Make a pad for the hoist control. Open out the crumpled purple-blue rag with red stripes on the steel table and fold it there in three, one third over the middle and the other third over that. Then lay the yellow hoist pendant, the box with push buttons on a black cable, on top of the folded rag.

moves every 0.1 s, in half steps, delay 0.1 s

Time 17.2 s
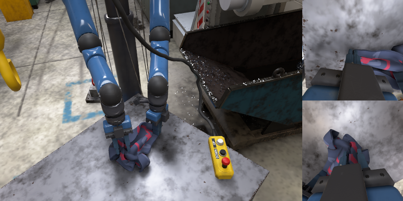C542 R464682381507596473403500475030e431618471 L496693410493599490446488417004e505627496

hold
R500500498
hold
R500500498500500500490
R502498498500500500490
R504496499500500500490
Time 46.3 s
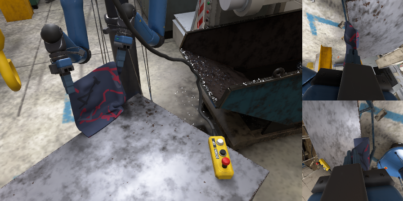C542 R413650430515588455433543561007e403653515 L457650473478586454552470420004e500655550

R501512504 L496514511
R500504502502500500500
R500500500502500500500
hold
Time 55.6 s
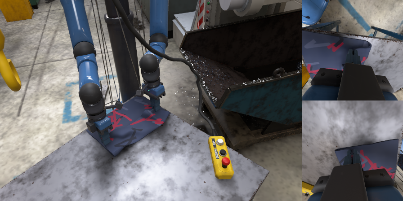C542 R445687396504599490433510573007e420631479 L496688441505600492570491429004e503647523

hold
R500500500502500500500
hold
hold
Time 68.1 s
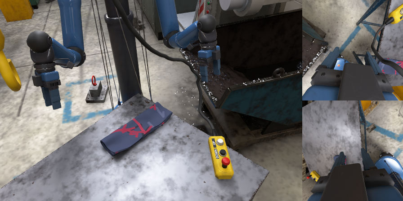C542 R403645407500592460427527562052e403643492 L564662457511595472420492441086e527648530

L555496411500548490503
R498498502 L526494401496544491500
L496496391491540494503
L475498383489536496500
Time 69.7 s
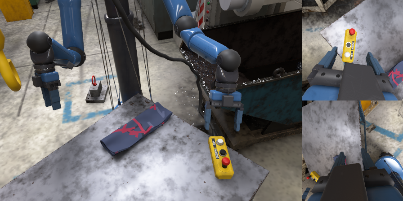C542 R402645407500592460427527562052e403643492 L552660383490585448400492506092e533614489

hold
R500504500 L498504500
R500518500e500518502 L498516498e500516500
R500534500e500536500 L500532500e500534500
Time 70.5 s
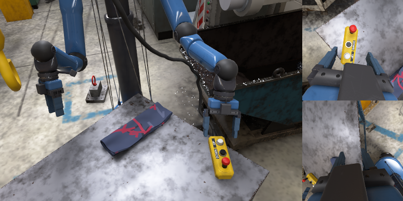C542 R403657407500592460427527562052e403654493 L552672383490585448400492506092e533624489

R500538502e500542500 L500538500e500542500
R500538500e500542500 L500538502e500542500
R500530500e499538496 L500530500e500540500
R500516500e499524494 L500516500e500528500
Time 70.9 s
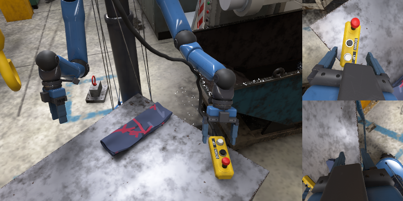C542 R402665407500592460427527562052e403663492 L552680383490585448400492506092e533634489

hold
hold
hold
hold
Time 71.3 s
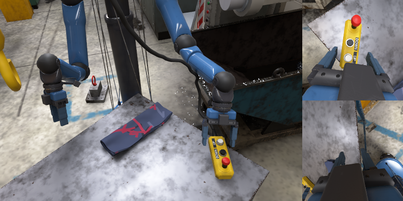C542 R402666407500592460427527562052e403664491 L552681383491585448400492506092e533635489

hold
hold
L501512496
L503524492498500500500
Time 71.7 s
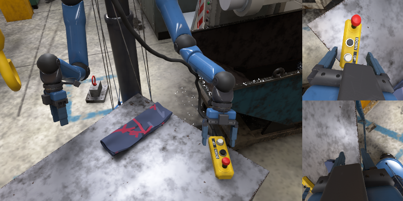C542 R402667407500592460427527562052e403664492 L552682383491585448400492506092e533634489

L503534492
L503538492498498500500
L501532494
L500522498
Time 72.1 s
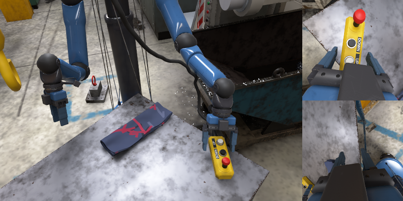C542 R403667407500592460427527562052e403664492 L553689381491584447400492505092e533632488

L500510500
hold
L500504500500500502500
hold
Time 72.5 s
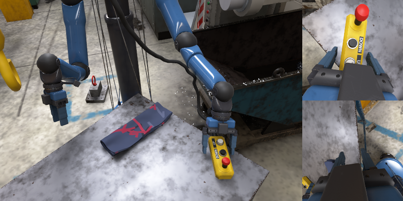C542 R402666407500592460427527562052e403664492 L553691381491584447400493505092e533631487

hold
L500504500500500500483
hold
hold
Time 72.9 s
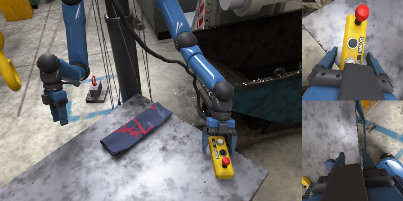C542 R402667407500592460427527562052e403664492 L553691381492584446400493505091e533632487

hold
hold
hold
L496502501500502502465
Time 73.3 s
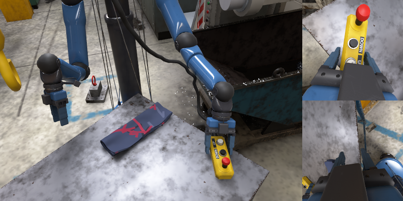C542 R403666407500592460427527562052e403664492 L553691381492584446400493505075e533632487

R500500500
L500500500500500502490
L500502500502500500490
L500502500502500500490
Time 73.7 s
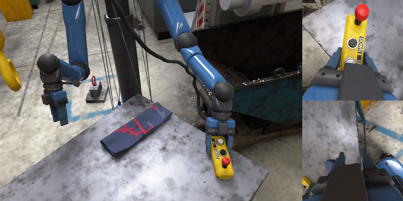C542 R403666407500592460427527562052e403664492 L553691381491584446400493505065e533632487

hold
L498502500500500502500
R500500500
hold
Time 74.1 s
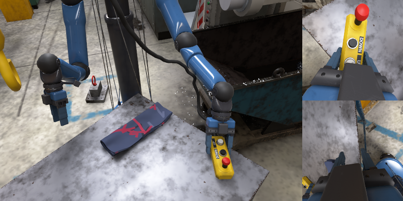C542 R403666407500592460427527562052e403664492 L553691381492584446400493505065e533632487

hold
hold
L498494502
L497484504
L495468507
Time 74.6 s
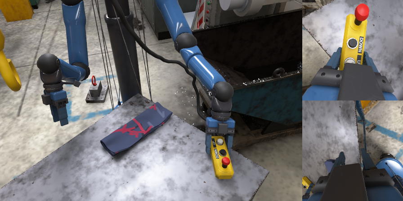C542 R403667407500592460427527562052e403664492 L553691381491584447400492505065e533633488

L492450509
L485446514
L476448518500502500500
L459464523500504500500
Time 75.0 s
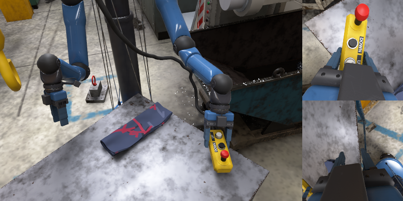C542 R403667407500592460427527562052e403664492 L550681384491584446400493505065e531639491

L444478528500504500500
L431490534500506498500
L422492536500506498500
L420494538500506498500
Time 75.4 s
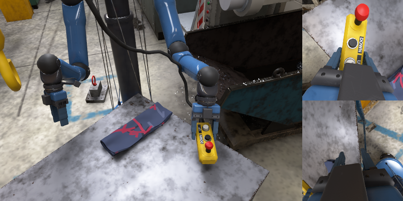C542 R403667407500592460427527562052e403664492 L535679391491584447400494508065e523649498

L422494538500506498500
L422496538500506498500
L422496536500506500500
L422496536500506500500
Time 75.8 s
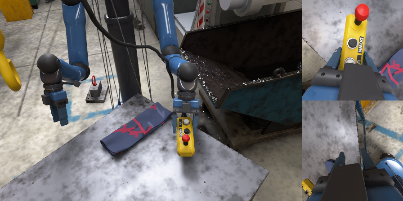C542 R403667407500592460427527562052e403664492 L518679399490584446401496512065e515657505

L424496535500506498500
L428498536500506498500
L428498536500506498500
L428500536502506498500
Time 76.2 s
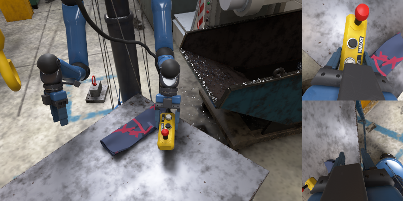C542 R403667407500592460427527562052e403664492 L502679406490584447401498515065e508662511

L431500534500506498500
L431500534500506498500
L431500534
L433498532500504500500
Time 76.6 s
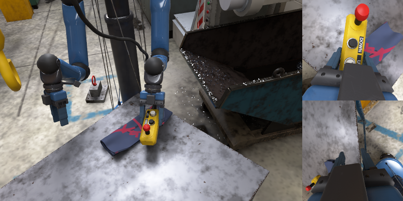C542 R403667407500592460427527562052e403664492 L487680413490584447402499518065e502665516

L437498531500506498500
L453496524
L471498515500504500500
L488498508500502500500
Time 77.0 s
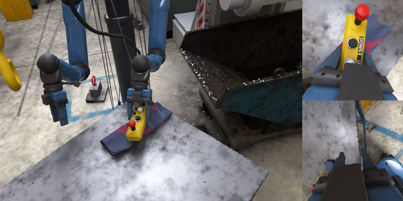C542 R402667407500592460427527562052e403664492 L476680418489584448402500521065e499666519

hold
L500494502
hold
hold
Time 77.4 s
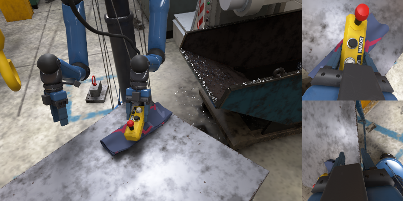C542 R403667407500592460427527562052e403664492 L476680419489584448402500521065e499666519

hold
L499494504
hold
hold
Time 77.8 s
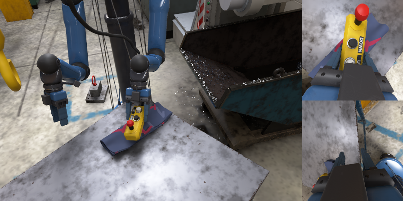C542 R403667407500592460427527562052e403664492 L476680419489584448402500521065e499666519

hold
L500504502
L500512500
L498520500
L498522500
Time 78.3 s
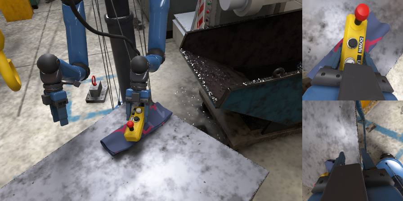C542 R403667407500592460427527562052e403664492 L476683418489584448402500521065e499667520

L500518500
L500512500
L500508502
L499506504
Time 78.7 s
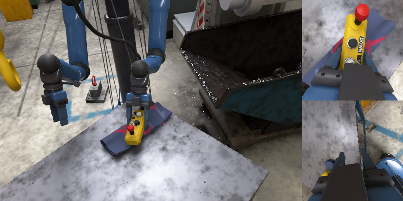C542 R403667407500592460427527562052e403664492 L476687418489584448402500521065e499667521

hold
hold
hold
L502502502500502500510
L500504502
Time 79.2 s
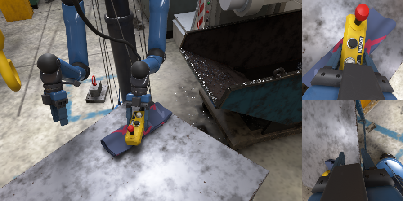C542 R403667407500592460427527562052e403664492 L476687418489584447402500521065e499667522

L500504502500500498506
L500500500
L500498500
L500498500
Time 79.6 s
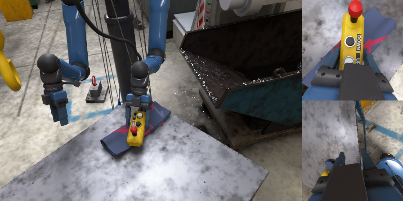C542 R403667407500592460427527562052e403664492 L476688418489584447402500521073e499667522

L500496500500500500509
hold
L500496502
hold
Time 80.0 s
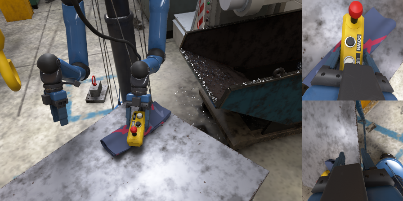C542 R403667407500592460427527562052e403664492 L476687418489584447402500521073e499667522

L500498500
hold
hold
hold
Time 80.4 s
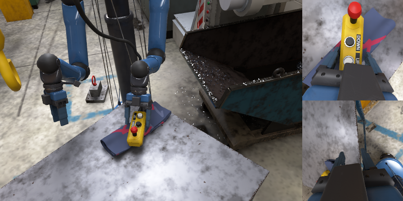C542 R402667407500592460427527562052e403664492 L476687418489584447402501521080e499667521

hold
hold
hold
hold
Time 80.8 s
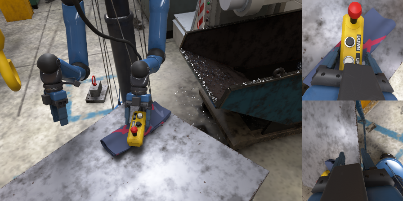C542 R403667407500592460427527562052e403664492 L476687418489584447402501521080e499667521

hold
L500500500500500500514
hold
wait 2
L500496502
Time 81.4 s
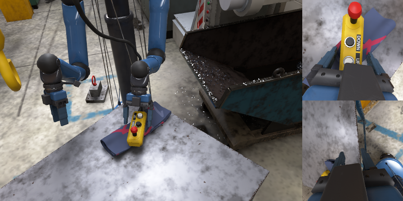C542 R402667407500592460427527562052e403664492 L476687418489584447402501521094e499667521

L500490502501502504500
L502482500502504509500
L504468499502504513500
L506456499503504519500
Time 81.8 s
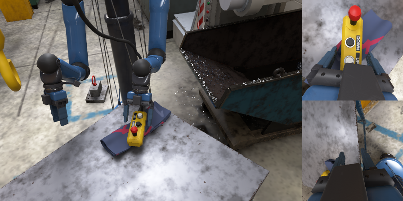C542 R402667407500592460427527562052e403664492 L476683418483584449403495523094e500667520

L509446498504506521500
L514442499506506521500
L532446504507502518500
L553456508508498512500
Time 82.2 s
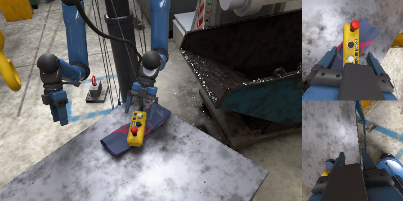C542 R402667407500592460427527562052e403664492 L480671418469582453406479526094e504664514

L575464512511494506500
L590472519512490500500
L596478522511488496500
L597480526511486494500
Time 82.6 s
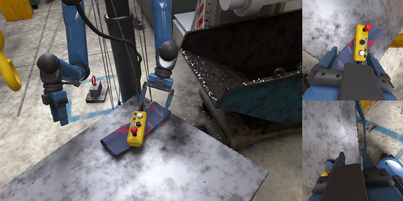C542 R403667407500592460427527562052e403664492 L499665422470586457405476518094e512662511

L595482536506484491500
L594484542498480487500
L593486548493478484500
L593484550491478482500
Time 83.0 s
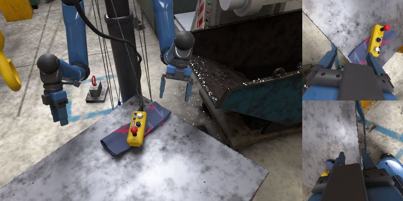C542 R403667407500592460427527562052e403664492 L520661430484587454401484504094e518664515

L589486547491478482500
L580488541491480484500
L559492531494484487500
L537496519498490491500
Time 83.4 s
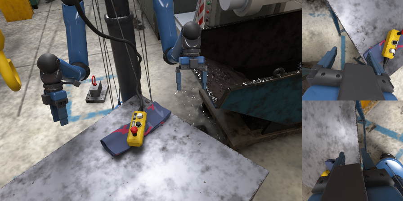C542 R403667407500592460427527562052e403664492 L537658439501585447401495490094e521667522

L517498509499496496500
L506498503
hold
hold
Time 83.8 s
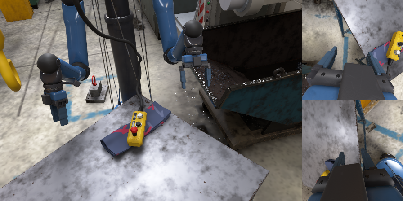C542 R402667407500592460427527562052e403664492 L539658440503585447401496488094e521667523

hold
hold
hold
hold
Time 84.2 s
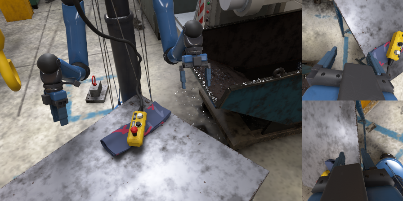C542 R403667407500592460427527562052e403664492 L539658440503585447401496488094e521667522

hold
hold
hold
hold
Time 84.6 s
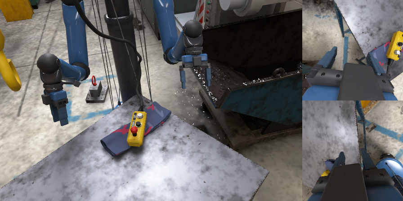C542 R403667407500592460427527562052e403664492 L539658440503585447401496488094e521667522

done
